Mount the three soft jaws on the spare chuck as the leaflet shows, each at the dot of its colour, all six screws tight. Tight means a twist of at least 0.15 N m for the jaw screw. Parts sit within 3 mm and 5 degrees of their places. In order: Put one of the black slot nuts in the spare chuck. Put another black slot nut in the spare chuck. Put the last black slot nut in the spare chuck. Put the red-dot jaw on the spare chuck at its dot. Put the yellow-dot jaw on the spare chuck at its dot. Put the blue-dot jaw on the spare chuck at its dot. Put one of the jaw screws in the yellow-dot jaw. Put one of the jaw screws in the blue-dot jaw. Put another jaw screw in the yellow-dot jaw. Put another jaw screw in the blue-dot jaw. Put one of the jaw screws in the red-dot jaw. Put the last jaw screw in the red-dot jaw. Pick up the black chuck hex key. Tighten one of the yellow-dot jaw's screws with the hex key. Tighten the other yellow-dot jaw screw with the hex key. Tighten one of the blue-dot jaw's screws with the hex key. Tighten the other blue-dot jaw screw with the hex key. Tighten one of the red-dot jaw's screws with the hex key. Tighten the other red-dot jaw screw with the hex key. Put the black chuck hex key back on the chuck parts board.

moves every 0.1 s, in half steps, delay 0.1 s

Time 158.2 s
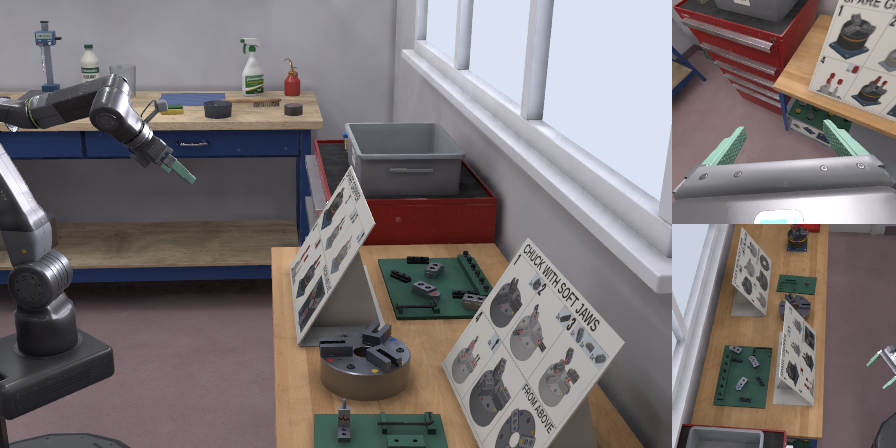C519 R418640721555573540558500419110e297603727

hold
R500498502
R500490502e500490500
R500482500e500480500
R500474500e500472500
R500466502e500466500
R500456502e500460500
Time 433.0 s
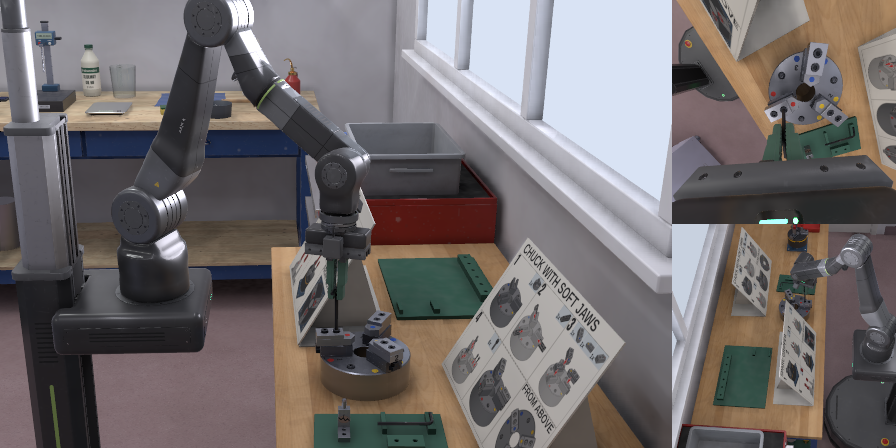C519 R508661597498600493596500473006e453541641

R498500502500500500540
R498500502500500500540
R498498500500500500539
R498498500
hold
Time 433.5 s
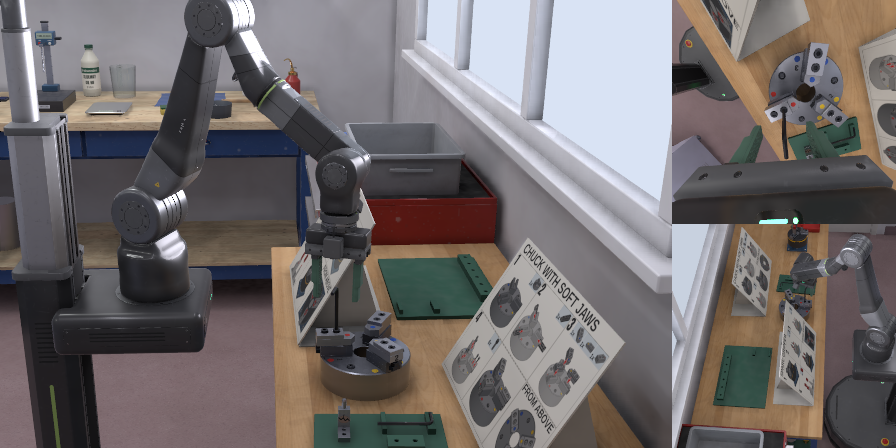C519 R508661598498600493596501473070e453541641

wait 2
R489496493504500498500
R471490482512500496500
R457488477512500496500
R454494486506500497500
R452498500502492500500
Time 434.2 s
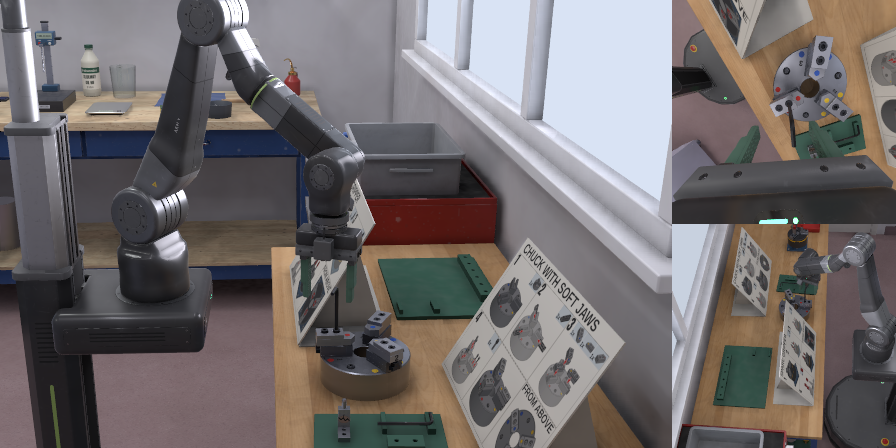C519 R502660594500600500596500473070e448539639

R449500509500478500500
R454500520500468500500
R468500532500464500500
R491500539498464500500
R517500540498464500500
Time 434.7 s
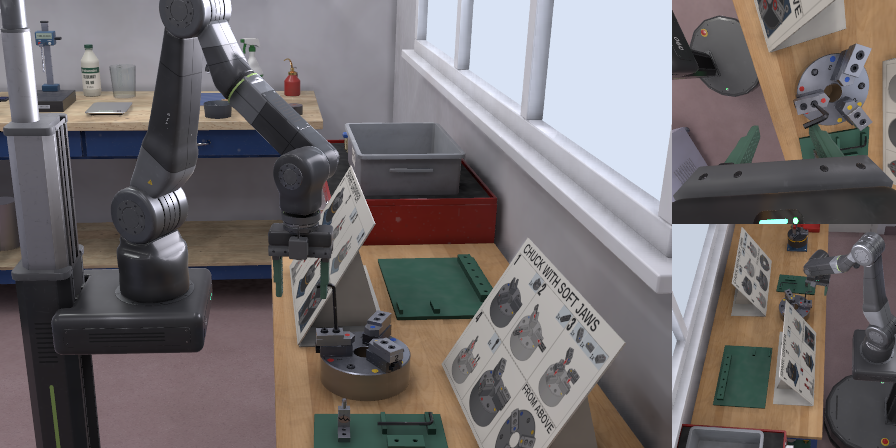C519 R492660599501600500600499497070e442537643

R536500528500464502500
R551500507502464502500
R555500485502464500500
R550500463500464498500
R531500446500464498500
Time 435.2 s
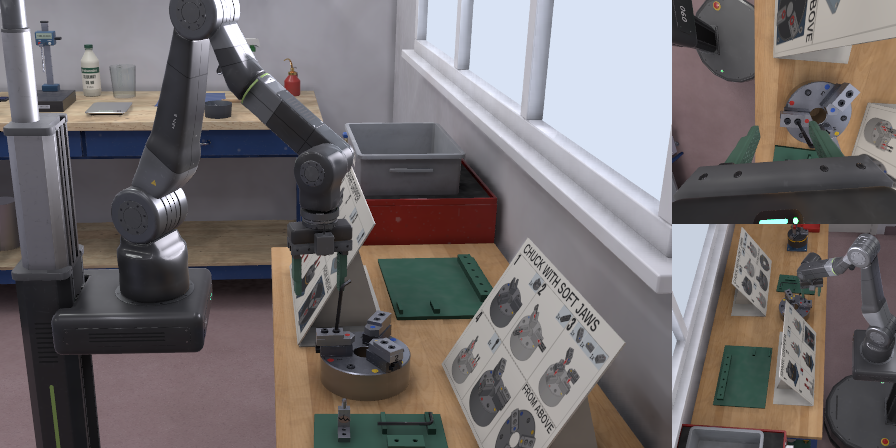C519 R503660600500600500595500531070e450540641

R512500436500464500500
R490500439500464500500
R471500451498464498500
R458500473498464498500
R453498496498464500500
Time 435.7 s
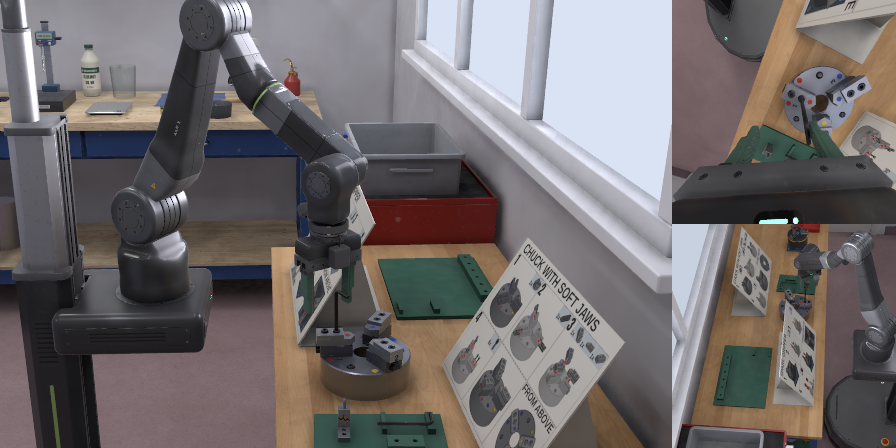C519 R503661586500600500581499559070e452542635

R460500517498464502500
R474500536500464500500
R498500547500464500500
R522500548500464500500
R543500535500464500500
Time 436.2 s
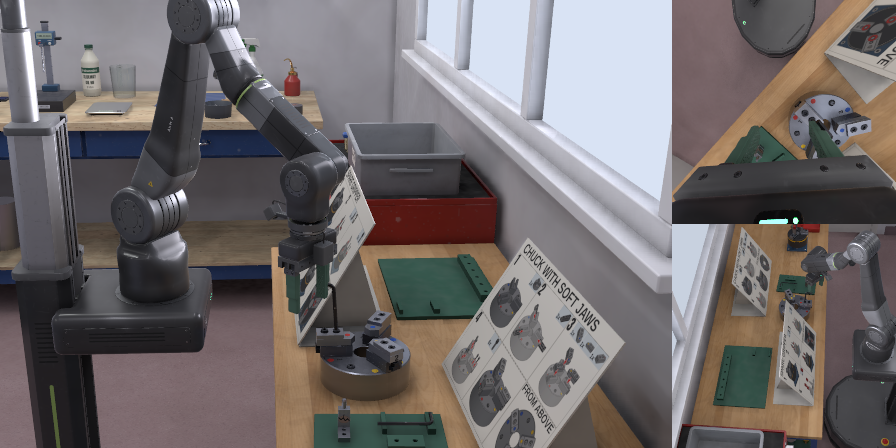C519 R497661592500600500554500584070e447539639

R559500517500464500500
R562500498500464500500
R559500476500464500500
R543500458500464500500
R523500447500466500500
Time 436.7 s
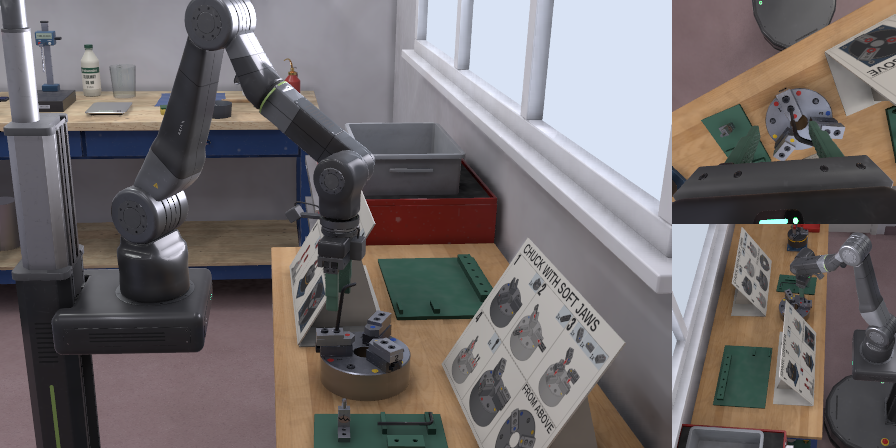C519 R512661592500600500522500598070e457544636

R500500450500466498500
R476500459500464498500
R463498479498464500500
R458498501498464500500
R463498525500464500500
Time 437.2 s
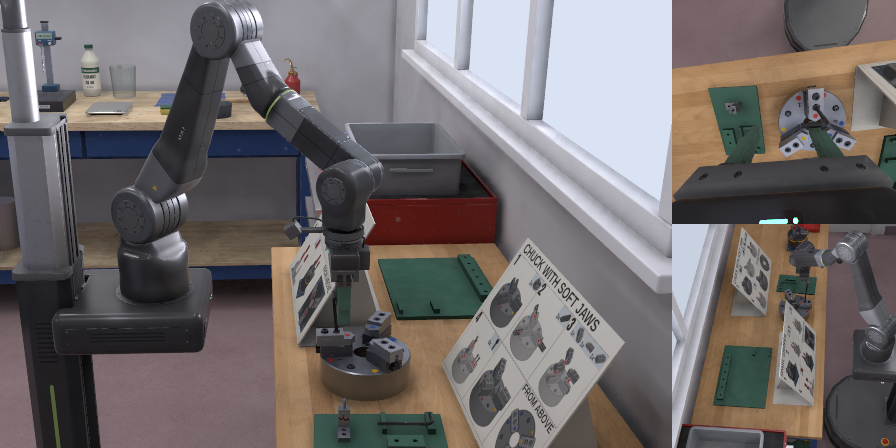C519 R509662582500600500489500599070e456544632

R476500546500464500500
R497500557498464500500
R520500560500464500500
R539500549500464500500
R555500533500464500500
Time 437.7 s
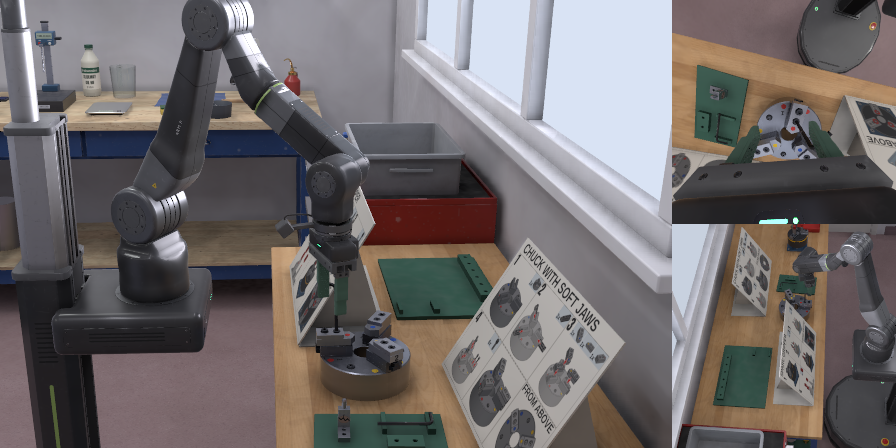C519 R508662594500600500456500590070e455542638

R560500512500464500500
R559500488500464500500
R543500470500466500500
R521500459500466500500
R497498460500464498500
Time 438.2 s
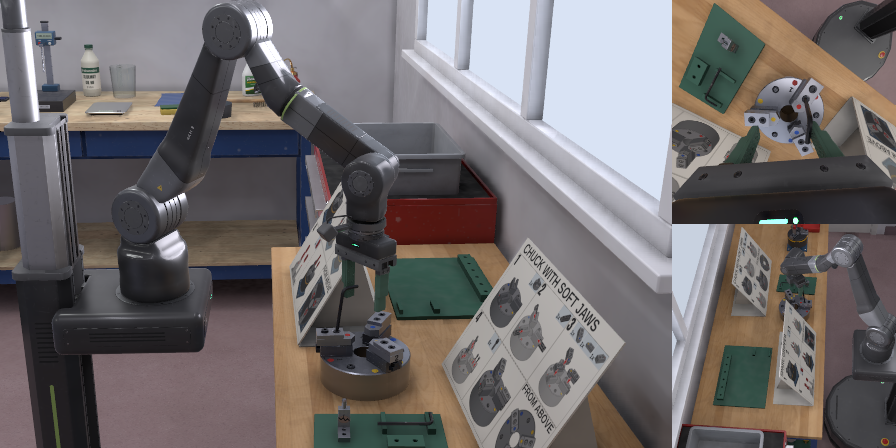C519 R522662593499600500431500572070e463546636

R476498467500464498500
R460498485500464500500
R453500508500464500500
R456500532500464500500
R464500551500464500500
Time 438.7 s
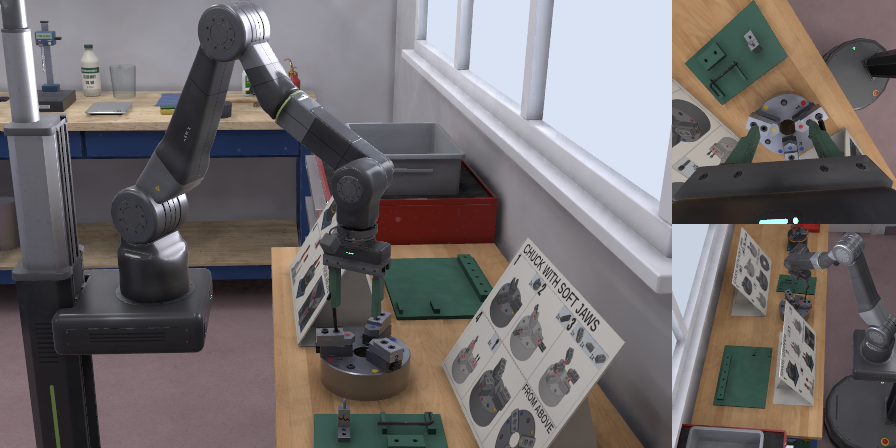C519 R514663588500600500409500542070e458545635

R481498559500472500500
R501498556
R516500544
R524500529500500500500
R523500519
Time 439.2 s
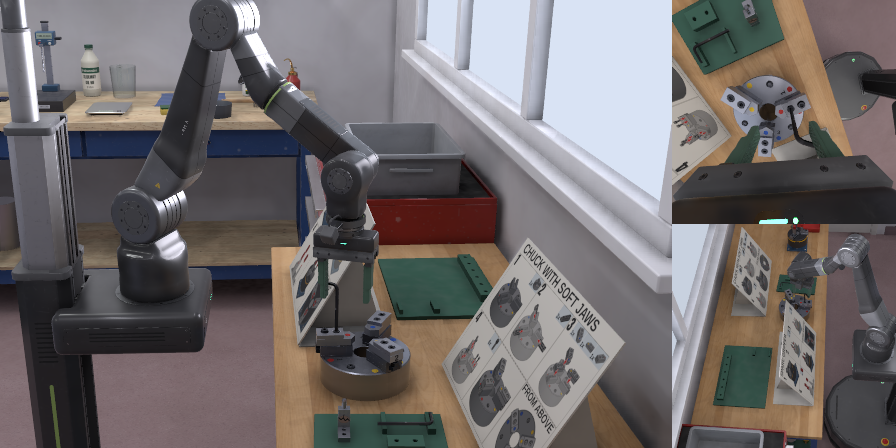C519 R514663601500600500404500527070e457543641

R517500510
R511498505
R504498501
R494498501
R480498503
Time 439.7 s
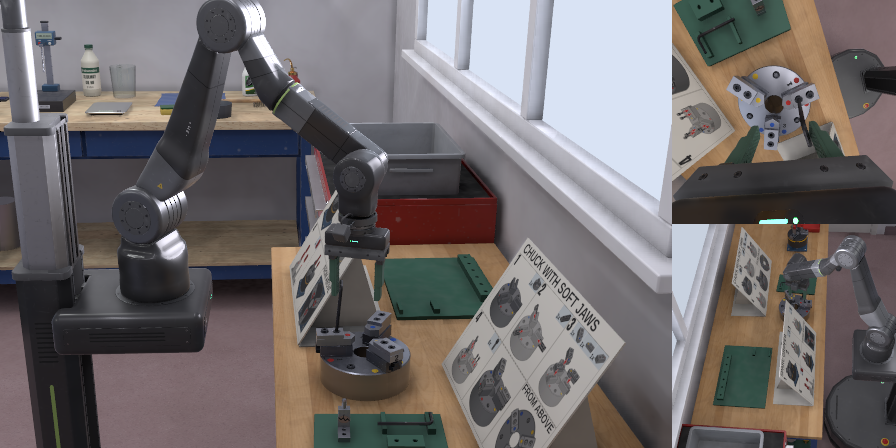C519 R517663603500600500404500527070e459543641

R465498496
R454498484
R459498481
hold
hold
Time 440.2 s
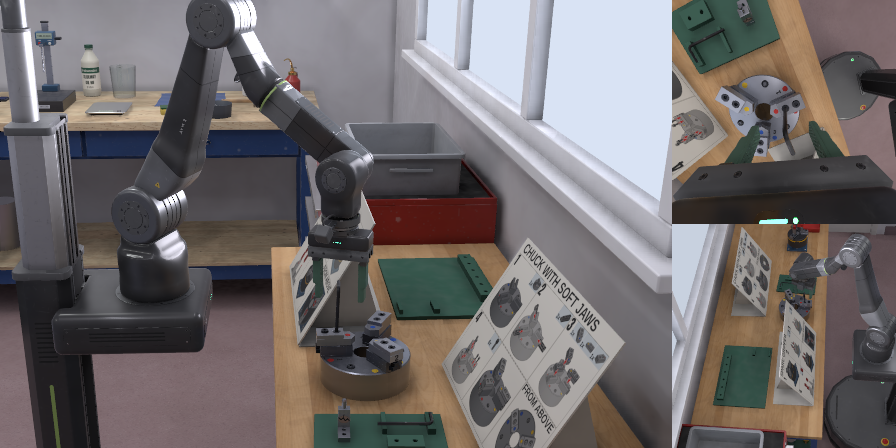C519 R509663600501600500404500527070e454541641

hold
R498498500
hold
R498496498
hold
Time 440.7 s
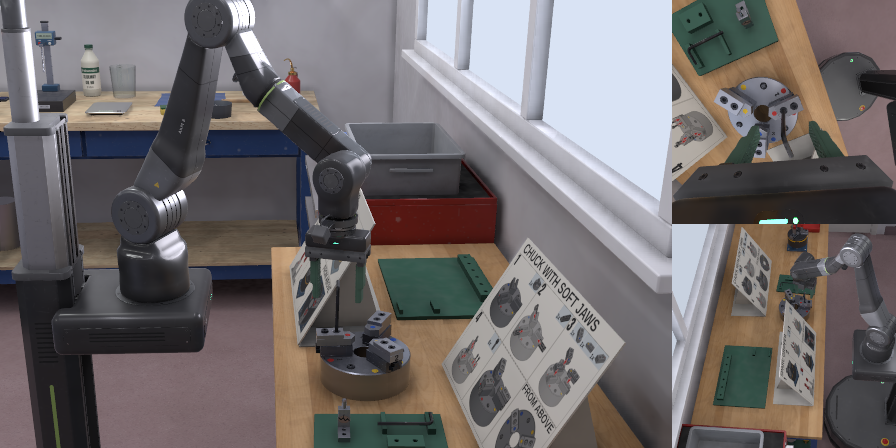C519 R509663600500600500404500527070e454541641

hold
hold
R498500502500500500460
R498500500500500500460
R498498500500500500460
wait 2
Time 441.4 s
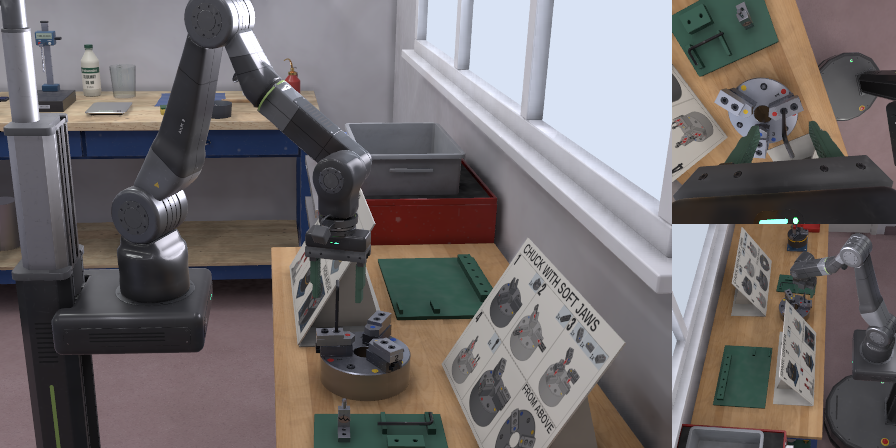C519 R509663599500600500404500527070e454541640

hold
hold
R498500502500500500460
R498500502500500500460
hold
hold
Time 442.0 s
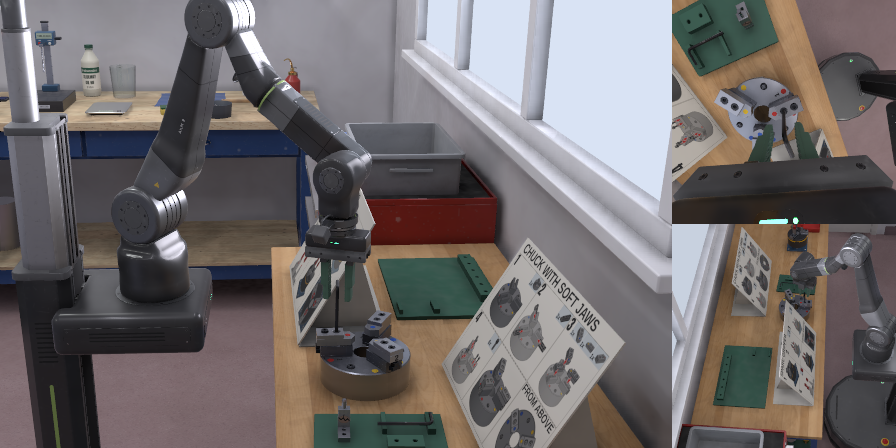C519 R509663600500600500404500527026e454541640

hold
hold
hold
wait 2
R500498500500522500500
R502498500500562500500
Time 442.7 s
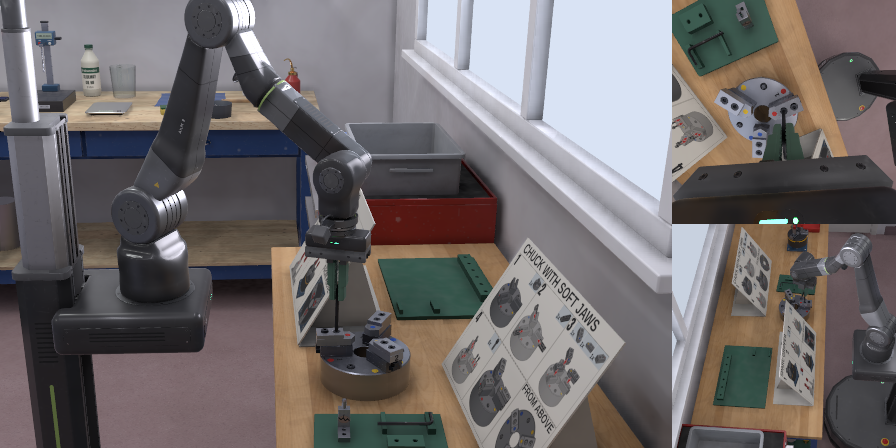C519 R509663600500600500404500529006e454541640

R502498498500592500500
R502498498500600500500
R502498498500600500500
R501498496500600500500
R501498496500602500500
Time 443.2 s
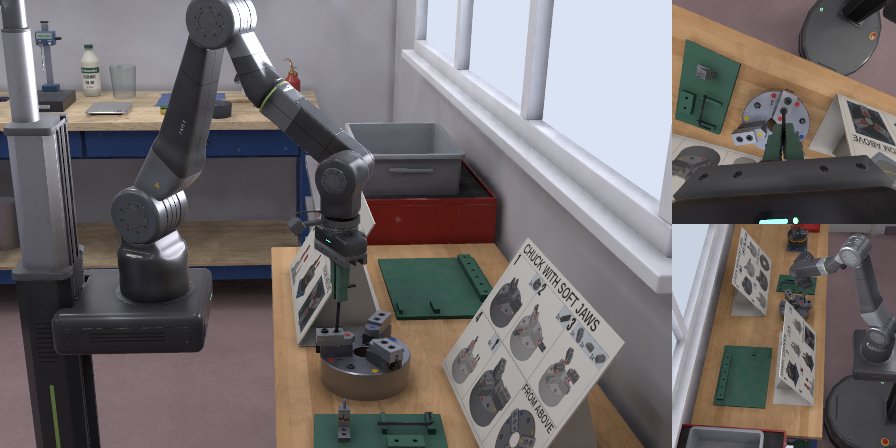C519 R510663599500600500467500594006e455542640

R499498494500602500500
R499498494498600500500
R497498494498600500500
R496498497500600498500
R496498497500602498500
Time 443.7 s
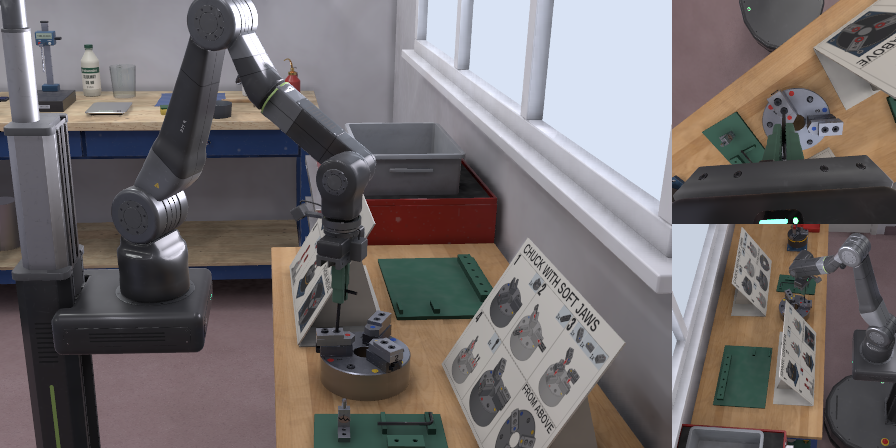C519 R510663597500600500558500582006e455542639

R496498497500602500500
R494498497500600500500
R494498497498600500500
R492498499498600500500
R492498499498602500500
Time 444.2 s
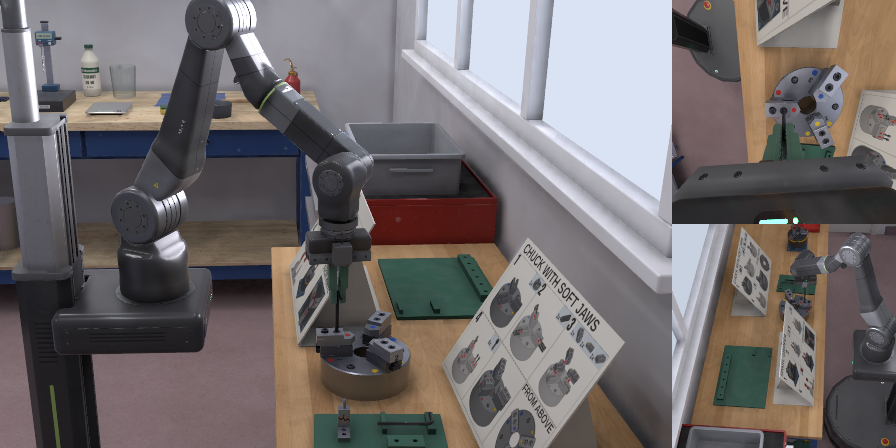C519 R509663596500600501599500510006e454542639

R492498501498602500500
R492498501498590500500
R494498501500572500500
R496498501500554498500
R496498502500540498500
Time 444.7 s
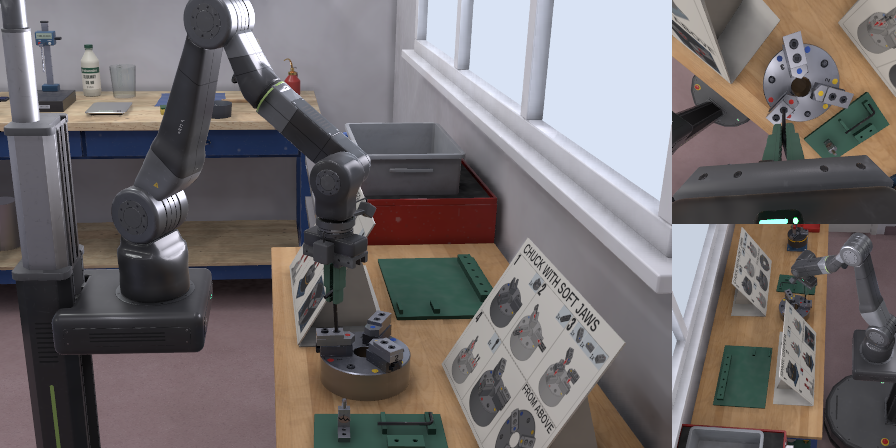C519 R507663597499600500577501436006e454542639

R496498502500524498500
R498498500500512498500
hold
hold
R500498500496464501500
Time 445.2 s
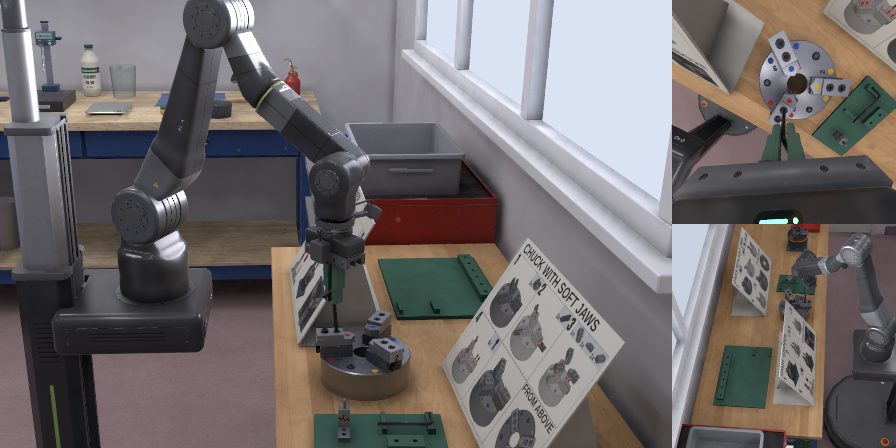C519 R507663597500600500567500426008e453541639

R502498502494432503500
R502498504493450505500
R502498504491482505500
R501496504
R498494502
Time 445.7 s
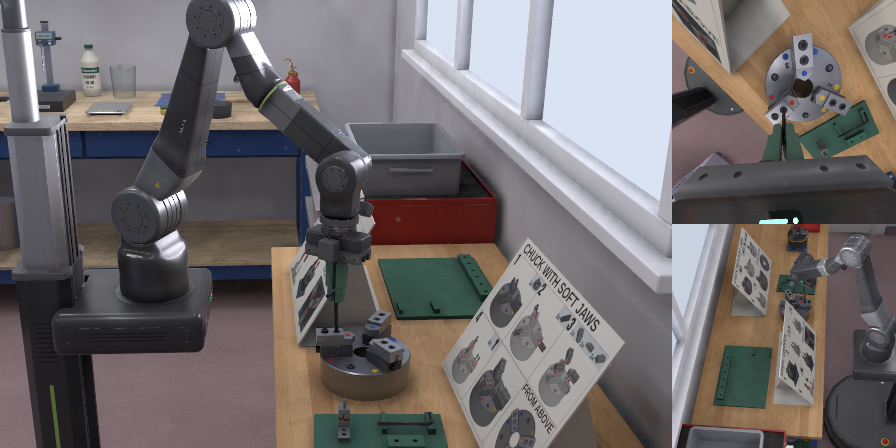C519 R508662597497600494587500451006e454542641

R498488502
R498484502
R498482502
R496480501500506498500
R490482497503534492500
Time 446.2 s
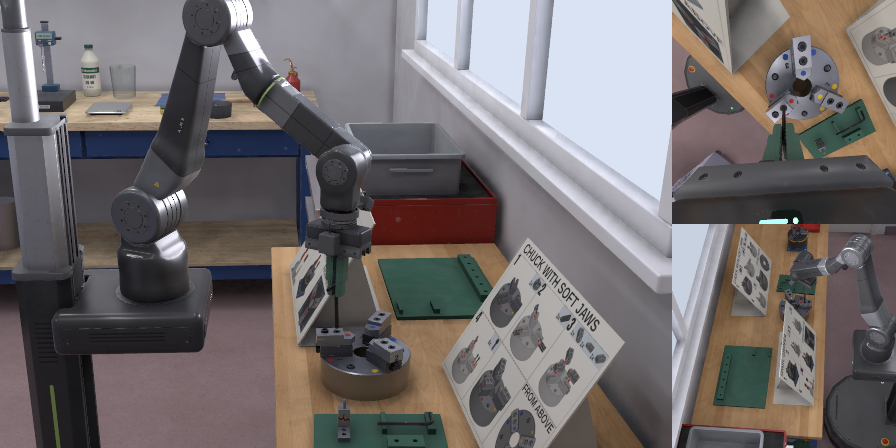C519 R508659597497600494586499450006e452540642

R481486496506568485500
R475496495510588481500
R473504493511592478500
R473510493514588482500
R475510493514578486500
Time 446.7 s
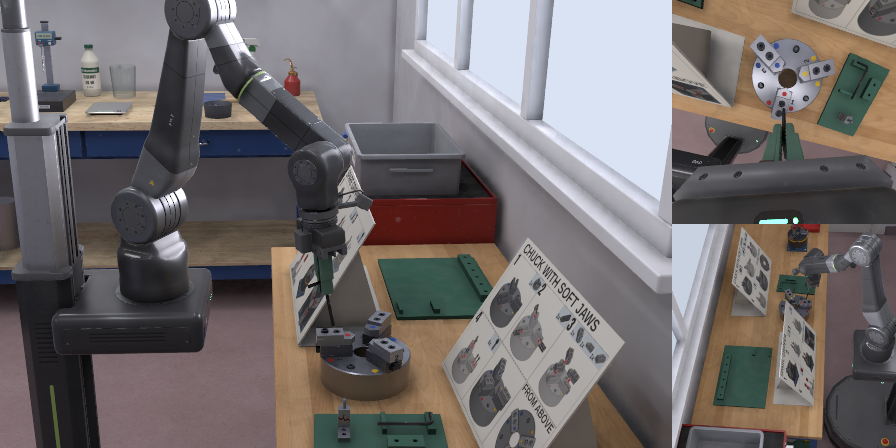C519 R503658596511599499536496407006e445538642

R483506496509546491500
R492502499503516496500
R498498502500502500500
R500498502
hold
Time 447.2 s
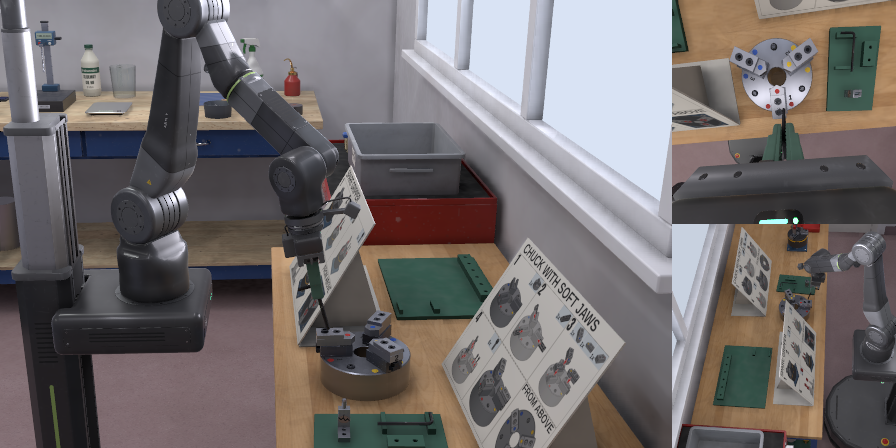C519 R500659595516599501507500400006e442537641

hold
hold
R498500502
R501500504
hold
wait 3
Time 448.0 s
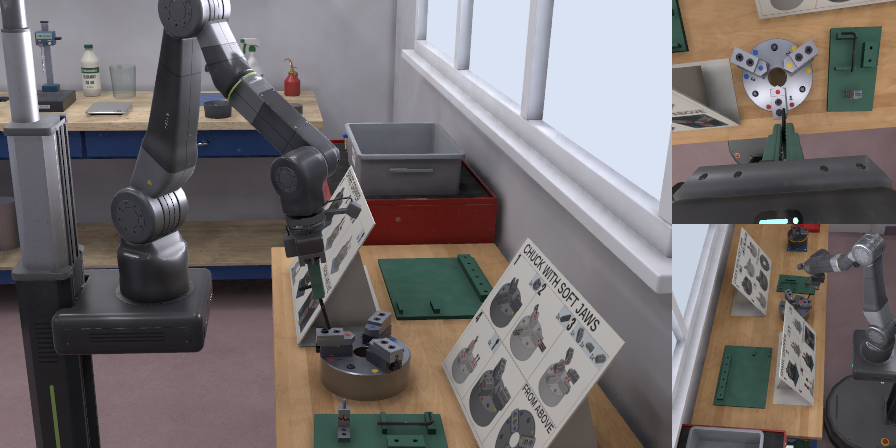C519 R500660595516599501507500400006e442537641

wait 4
R491502511
R486504518500500502500
R490504515
R497504506
R498504502
R498504500
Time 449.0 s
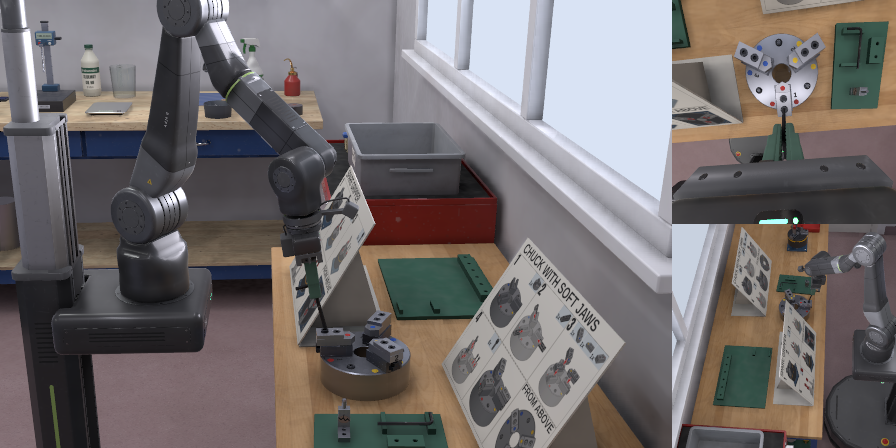C519 R499661598515599501507500400006e442537642

hold
R496502501
R494500501
hold
R496500501499494504500
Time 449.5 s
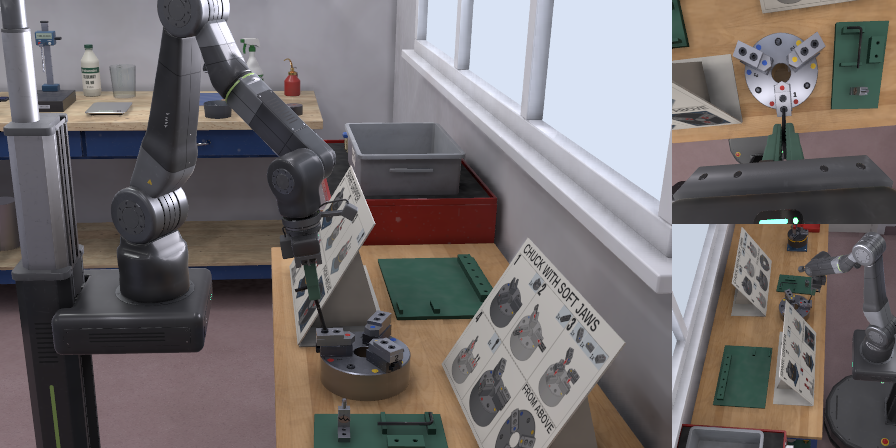C519 R498661597516599501507500400006e442537642

R500500500497492510500
R504498503500506514500
R507498507502516518500
R509500505498492516500
R508500501496470515500
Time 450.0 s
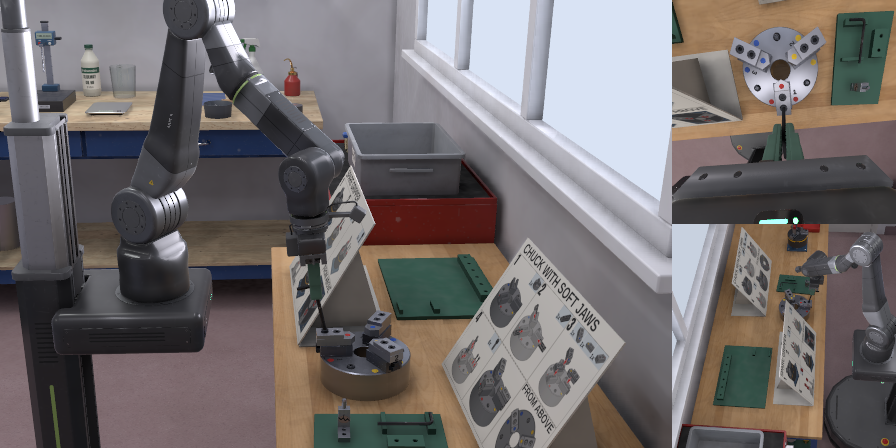C519 R499661598506600501504500400006e445538641

R506500501500502512500
R505502505503544510500
R504502503501526508500
R504502501501486508500
R504502501501480504500
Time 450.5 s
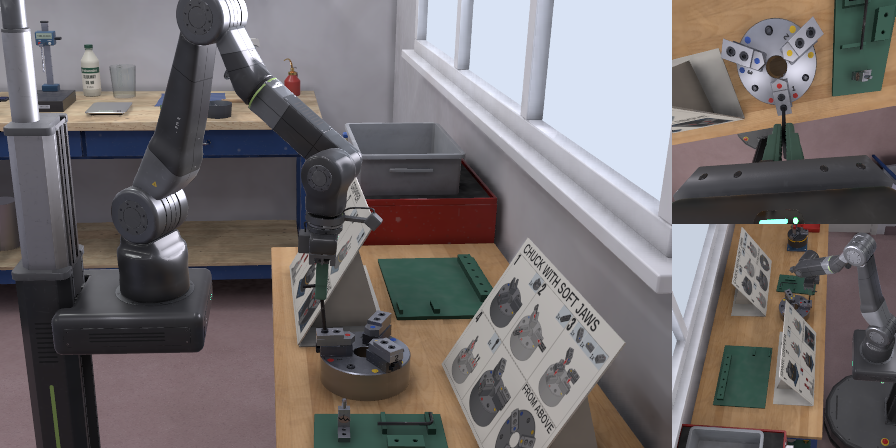C519 R501661598494600500500500400006e452541640

R502502504500492500500
R501500504
hold
hold
R500500502502500498540
R500500502502500498540
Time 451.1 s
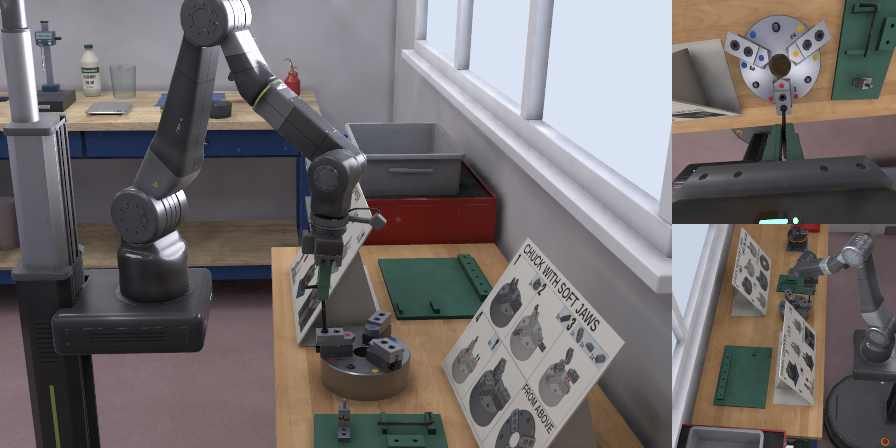C519 R502661598492600500507500400006e452541640

R500500502500500500540
R500500502500500500540
R500500502500500498540
R498498502500500498531
hold
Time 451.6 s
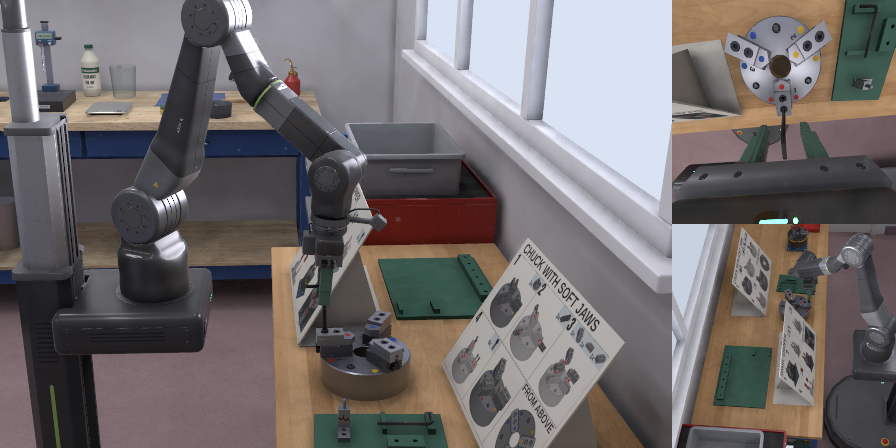C519 R502662598492600499507500400046e452541640

hold
hold
hold
R511496494501500496500
R534488485500500488500
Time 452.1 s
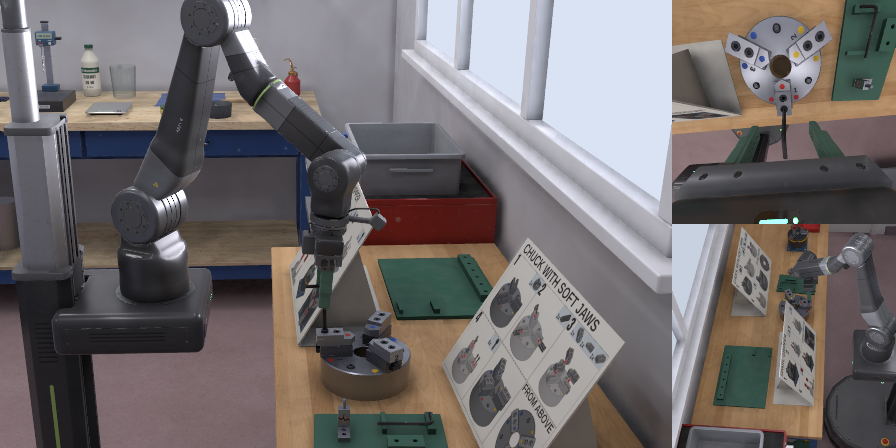C519 R502662598493600500507500400071e452541640

R545488470500500486500
R536494455
R517498443
R492498441
R468498452
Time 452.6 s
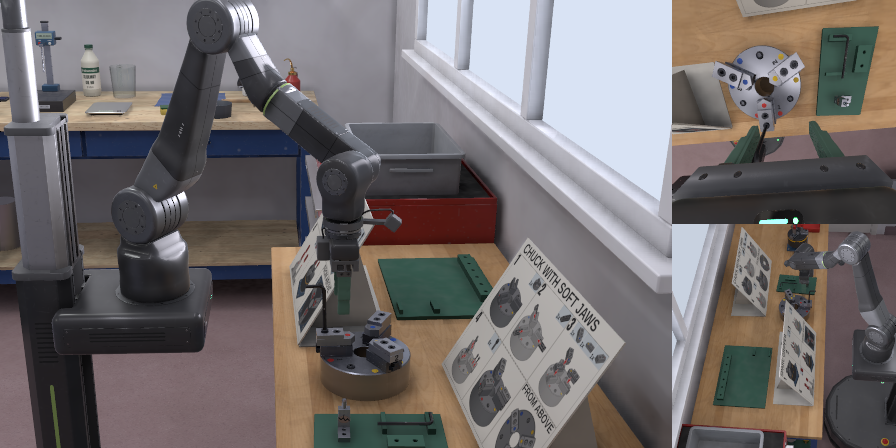C519 R510660586500600500507500400071e456543635

R448498472
R441498500
R447498525
R465498545500492500500
R493500555500476500500
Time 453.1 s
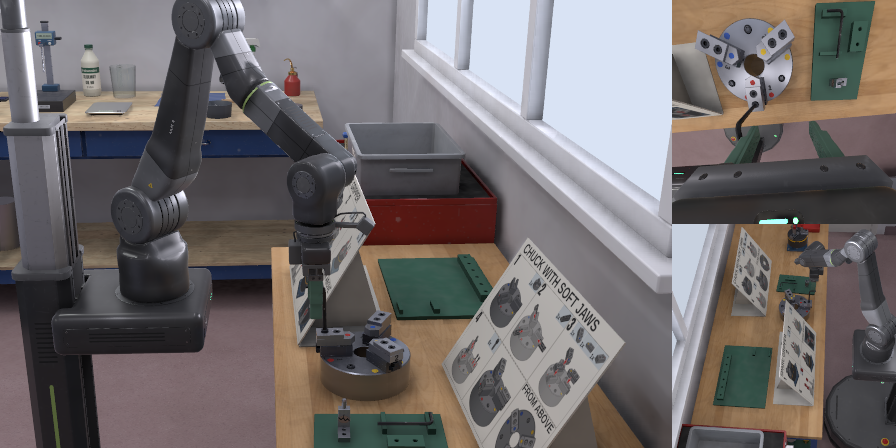C519 R497660586500600500509500400071e448540636

R521500554500466500500
R544500547500464500500
R558500531500464500500
R564500508500464500500
R556500485500464500500
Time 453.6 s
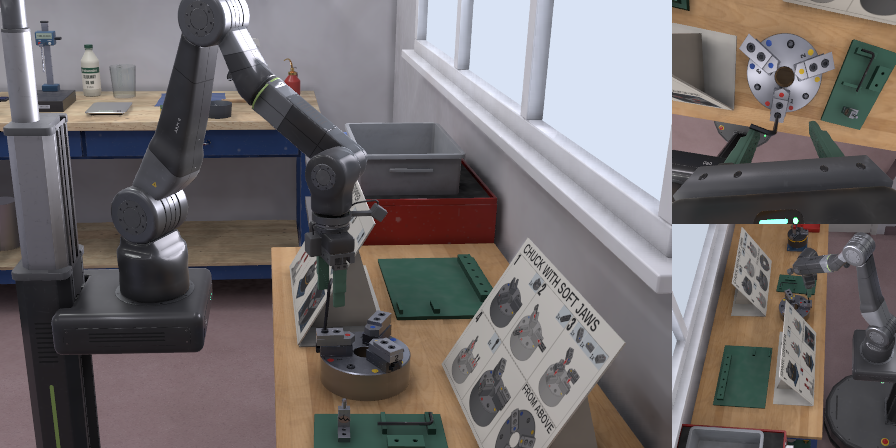C519 R509660595500600500541500409071e454542639

R542500466500464500500
R521500459500464498500
R499500458500464498500
R476498469500464500500
R460500485500464500500
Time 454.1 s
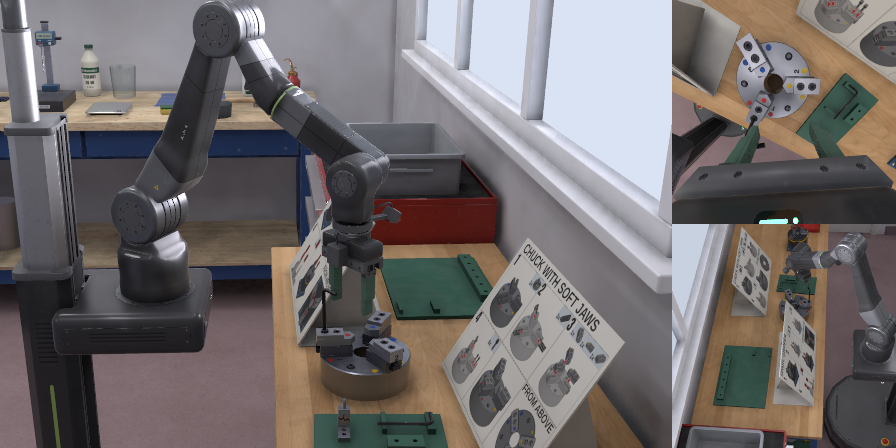C519 R514660586500600500567500426071e458545634

R455500508500464500500
R456498532500464500500
R470498552498464500500
R488500564498464500500
R512500565500464500500
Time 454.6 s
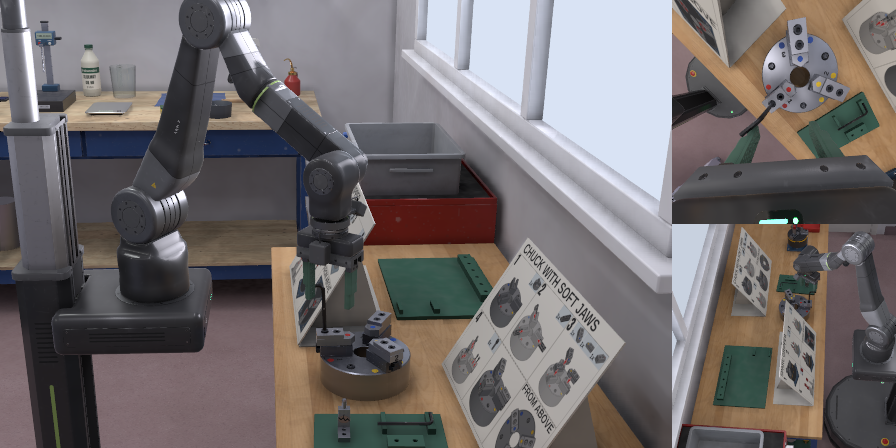C519 R505661594500600499590500456070e451541639

R534498556502464500500
R548500540500464500500
R555500517500464500500
R550500496500464500500
R537500475500464500500
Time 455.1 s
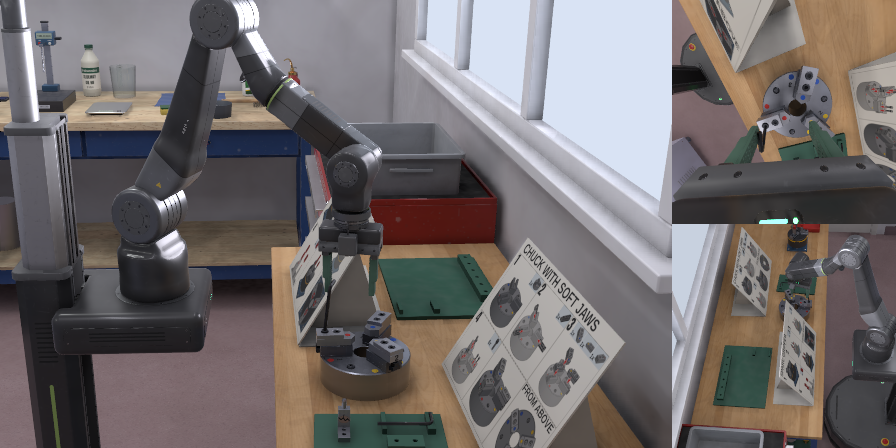C519 R516661602500600500599500485071e456542642

R513500464500464500500
R489500461500464500500
R468498470500464498500
R450498486500464498500
R442500507500464500500
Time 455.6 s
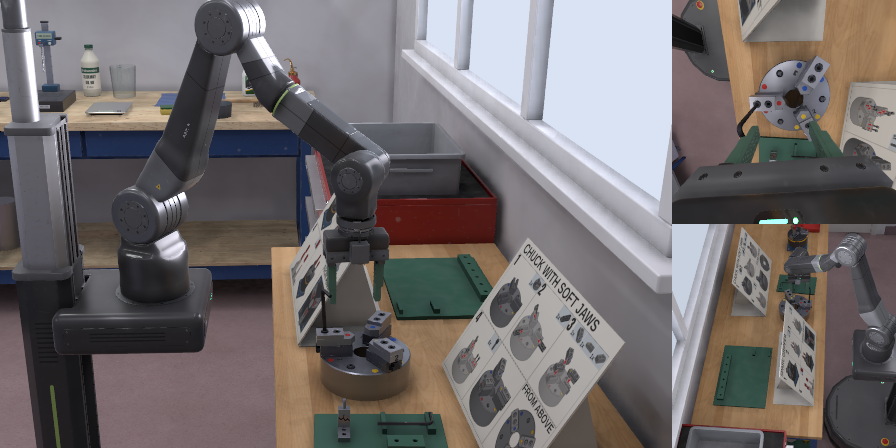C519 R515661594500600500598500519070e458544638

R444500532500464500500
R456500550500464500500
R474498564498464502500
R498500565498464502500
R520500558500464500500
